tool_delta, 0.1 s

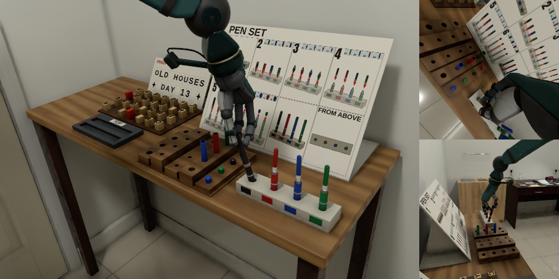R 31 332 592, -3 88 -47, 54 41 73, 11, tips 16 34 124, 24 57 125, 6 64 125. Camera 1257, -3 48 87, 100 7 0

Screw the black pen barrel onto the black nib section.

R501498505502512515489t501511497i499496499m500493498
